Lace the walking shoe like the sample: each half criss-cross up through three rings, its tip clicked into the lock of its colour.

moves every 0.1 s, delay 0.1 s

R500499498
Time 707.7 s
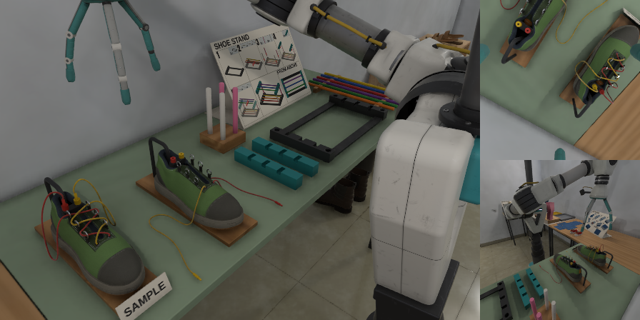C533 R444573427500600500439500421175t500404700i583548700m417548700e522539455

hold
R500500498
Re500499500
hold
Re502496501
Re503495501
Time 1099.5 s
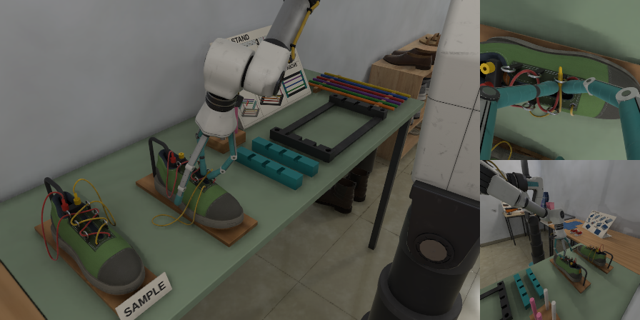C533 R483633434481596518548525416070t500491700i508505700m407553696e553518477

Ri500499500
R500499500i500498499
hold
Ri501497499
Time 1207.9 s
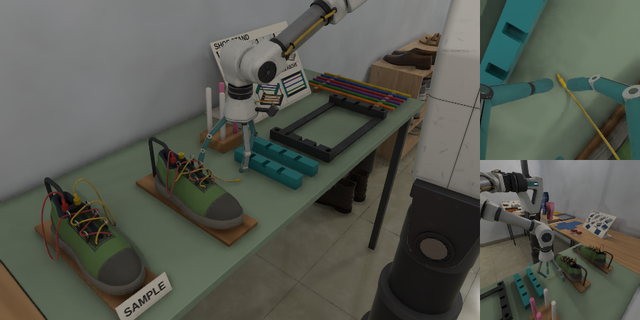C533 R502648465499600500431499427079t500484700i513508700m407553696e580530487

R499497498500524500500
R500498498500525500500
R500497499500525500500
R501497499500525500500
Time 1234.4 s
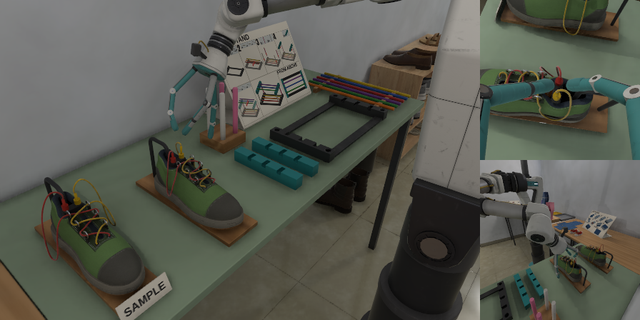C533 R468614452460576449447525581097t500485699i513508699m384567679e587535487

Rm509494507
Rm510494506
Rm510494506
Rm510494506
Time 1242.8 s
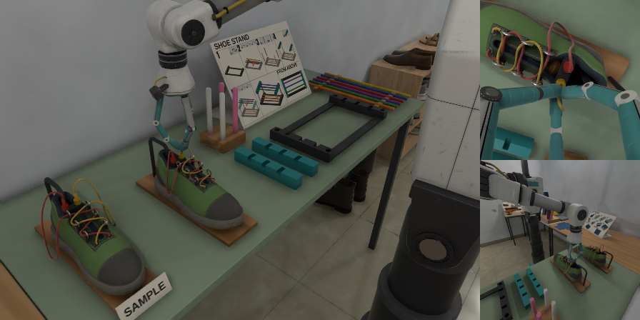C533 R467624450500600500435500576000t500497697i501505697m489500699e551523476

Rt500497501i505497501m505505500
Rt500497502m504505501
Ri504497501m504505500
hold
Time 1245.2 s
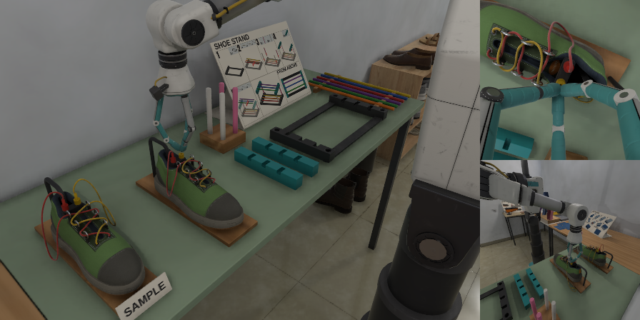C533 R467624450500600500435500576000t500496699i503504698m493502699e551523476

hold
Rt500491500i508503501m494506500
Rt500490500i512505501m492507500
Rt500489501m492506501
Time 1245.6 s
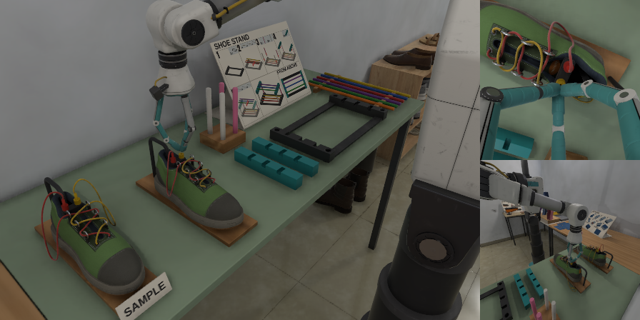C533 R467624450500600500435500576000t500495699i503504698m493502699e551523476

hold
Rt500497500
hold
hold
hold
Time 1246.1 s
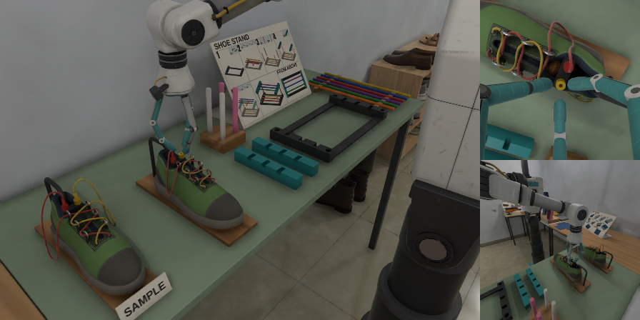C533 R467624450500600500435500576022t500483700i515509699m485509700e551523476

hold
R501494498
R501490499
R502488505500501500500e505492503
R503489511500502500500
R505491517500504500500
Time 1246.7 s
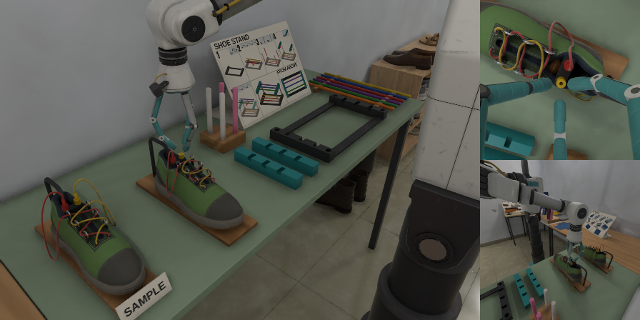C533 R467622450500600500435500576022t500483699i515509699m485509700e551522476

R506494520500504500500
R506496523500505500500
R505499523500505500500
R503503523501505500500
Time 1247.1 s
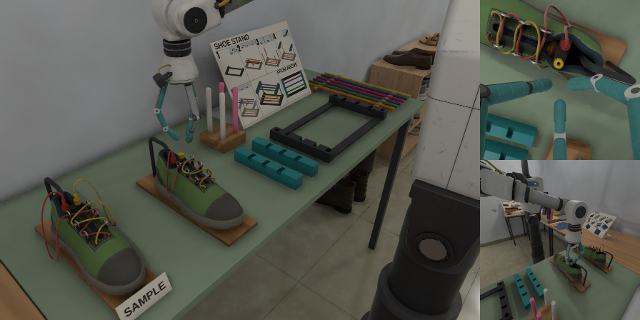C533 R468620457500600500439500579022t500483699i515509699m485509700e555521478

R502508522501505500500
R502511521501505500500
R502513519500505500500
R501515514e501507500
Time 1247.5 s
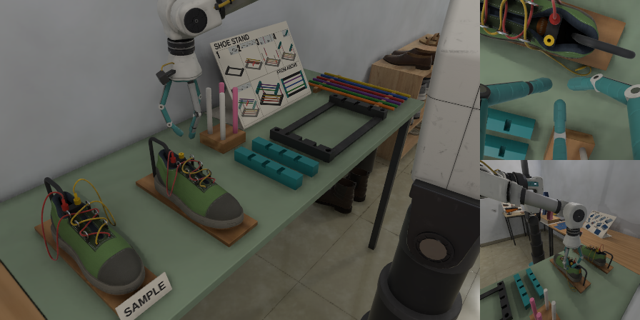C533 R469622464500600500443500582022t500483699i515509699m485509700e557522479

R501519508500502500500
R500523502
R500525500
R500526499
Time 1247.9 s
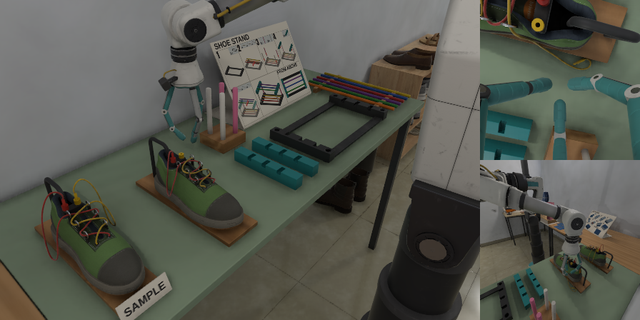C533 R470627469500600500446500584022t500483699i515509699m485509700e556525479

R500525500
R500525499
R500524499
R500525499e495513495
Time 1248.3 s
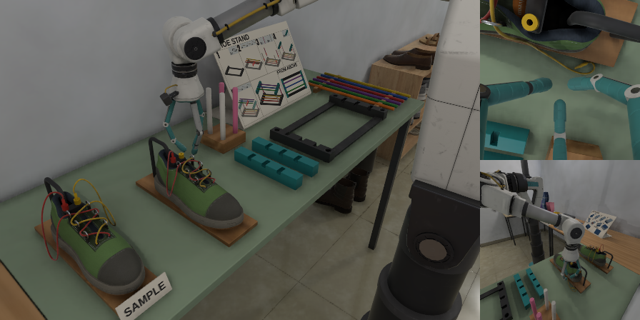C533 R469638469500600500446500584022t500483699i515509699m485509700e555530478

R500523499
R500520499
R500516499
hold
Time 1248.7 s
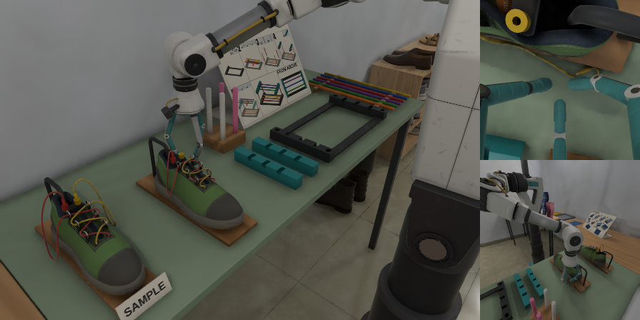C533 R469646469500600500446500584022t500483699i515509699m485509700e553535476

hold
R500500498
hold
hold
hold
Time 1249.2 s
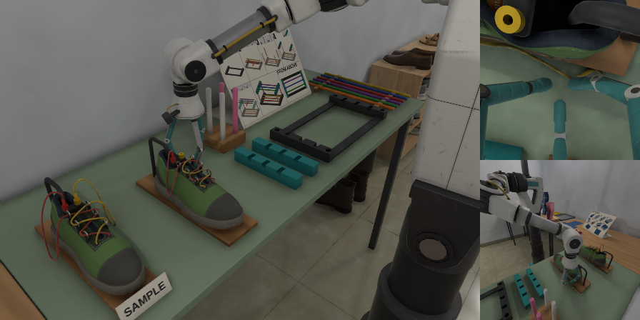C533 R469649469500600500446500584022t500483699i515509699m485509700e553536475

R500501498
R500503498
R500505498
R500505498
R501505498
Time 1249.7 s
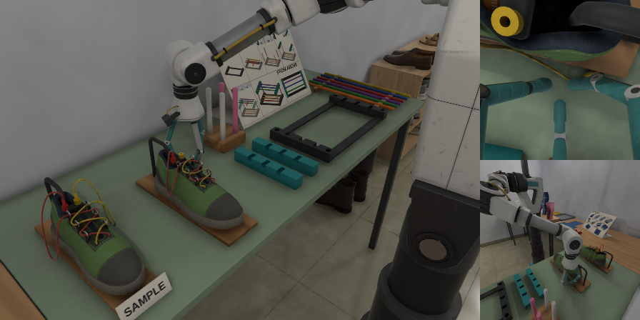C533 R469650469500600500446500584022t500483699i515509699m485509700e552537475

R501505498
R500506498
R500506498
R500506498
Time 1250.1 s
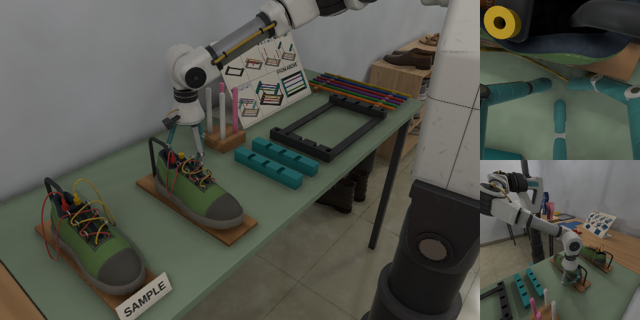C533 R469652469500600500446500584022t500483699i515509699m485509700e552538475

R500506498
R500506498
R500505498
R500504498
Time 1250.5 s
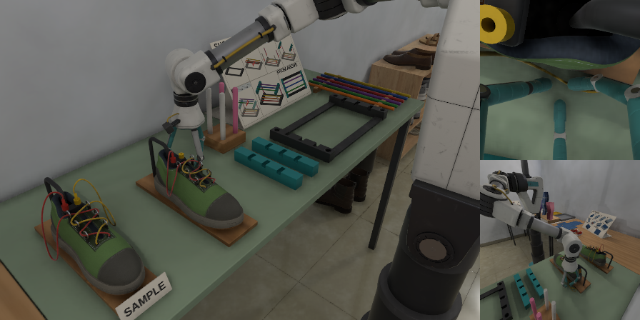C533 R469655469500600500446500584022t500483699i515509699m485509700e552540474

R500503498
R500502498
R500501498
hold
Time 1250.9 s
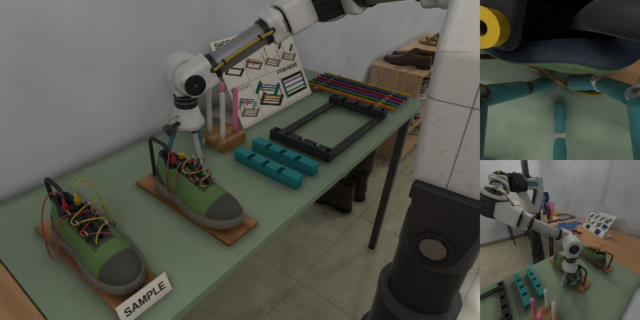C533 R469656469500600500446500584022t500483699i515509699m485509700e551541473

R501500499
R501500499
hold
R501500498
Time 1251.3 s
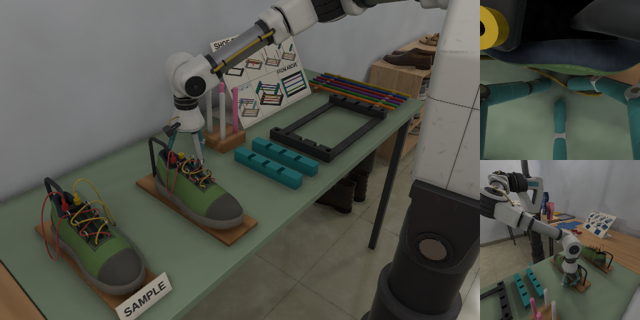C533 R469657469500600500446500584022t500483699i515509699m485509700e551541473

hold
R501500499
hold
R500500499
R500500499
hold
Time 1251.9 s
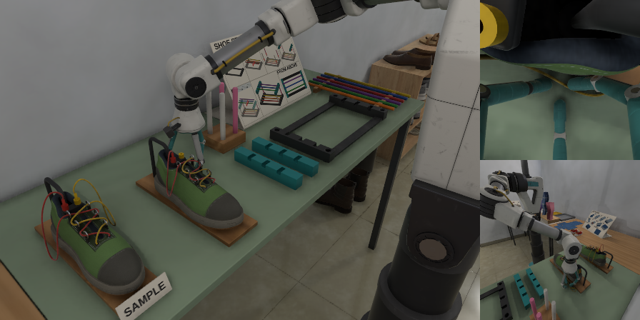C533 R469657469500600500446500584022t500483699i515509699m485509700e551542473

hold
hold
Rm500501500
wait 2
Rt500504501i495497501m505498501
Rm504498501
Rt500505500
Rt500506499i494496499
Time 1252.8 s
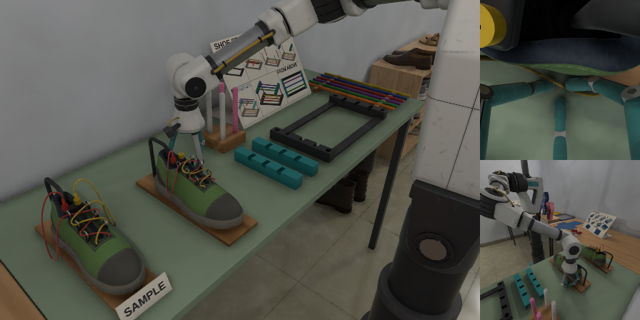C533 R469657469500600500446500584018t500485700i513508700m486508700e551542473

Ri494496499
hold
Ri499500500
Ri501501499
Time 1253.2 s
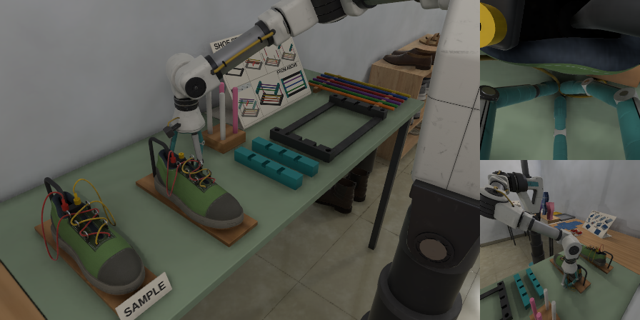C533 R469657469500600500446500584007t500491699i507504700m488507700e551542473

hold
Ri501500500
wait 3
R501500499
R503500499
R504500500500501500500
R506499501
R507499503
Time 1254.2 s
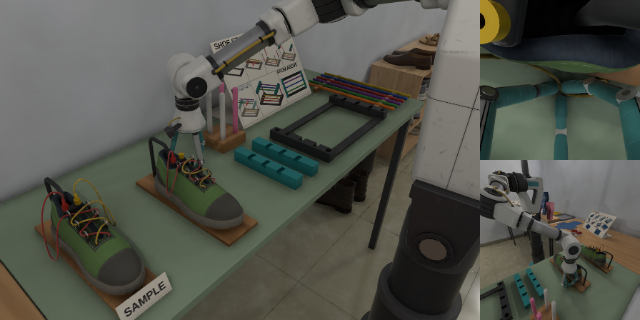C533 R470657469500600500447500585007t500491699i508504700m490507700e552542473

R507499503500501500500
R507498503e505496504
R507498503500501500500
R506498503
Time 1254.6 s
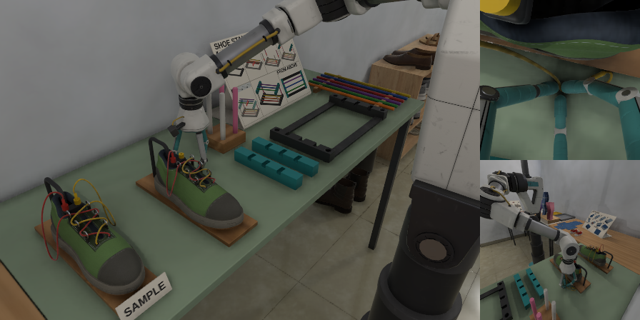C533 R472657470500600500448500585007t500491699i508504700m490506700e554541475

R506498503501501500500m500500501
R506498503m501500501
R507498502500501500500
R506499502500501500500m502499500
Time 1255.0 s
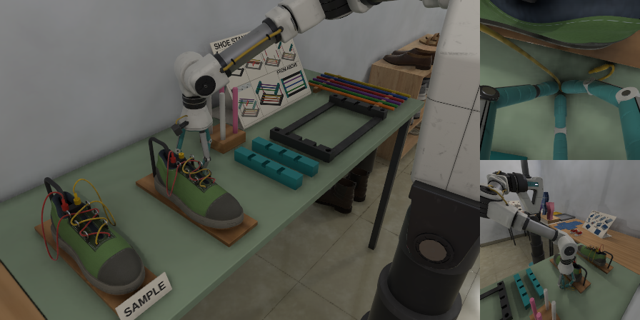C533 R474657472500600501448500586006t500491699i508504700m490506701e555540476

R505499501
R503499501500501500500m502499500
Rm502499501
R501499499
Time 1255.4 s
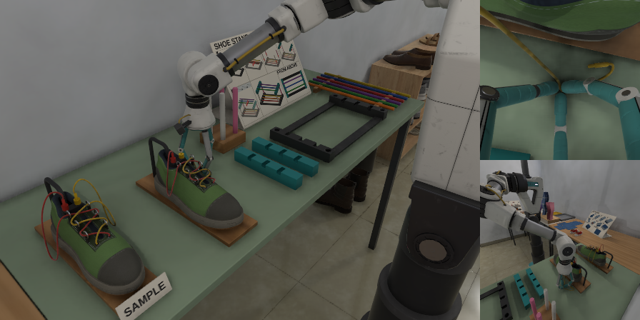C533 R476657472500600500449500586005t500491699i508504700m493505701e557540477

hold
Rm501500500
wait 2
R503499499
R505499500500501500500
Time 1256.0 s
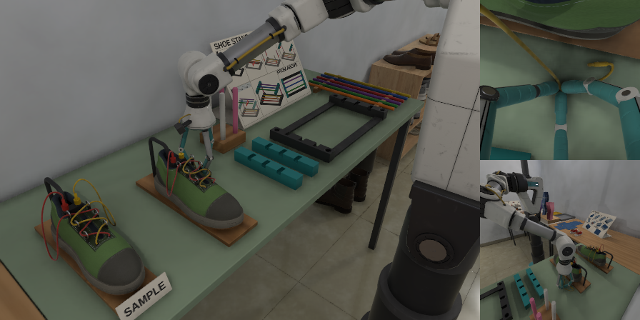C533 R476657473500600500450500586004t500491699i508504700m494505701e557540477

R507499501500502500500
R508499501
R508499501500502500500
R508498500500502500500
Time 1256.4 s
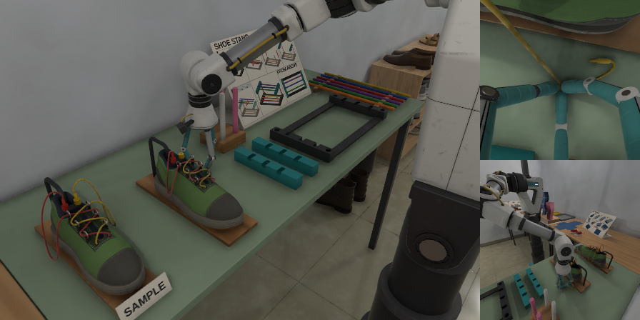C533 R477657473500600500451500587004t500491699i508504700m495505701e559540478

R508498500500502500500
R508499499500502500500
R507499499500502500500
R507499498500502500500
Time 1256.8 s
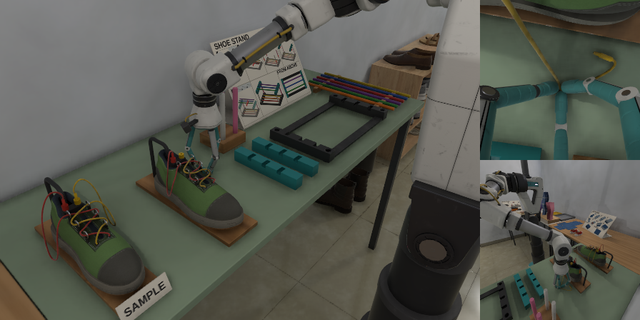C533 R480657473500600500453500588004t500491699i508504700m495505701e561539479

R507499499500502500500
R508498498501502500500
R508498499501503500500
R507498498
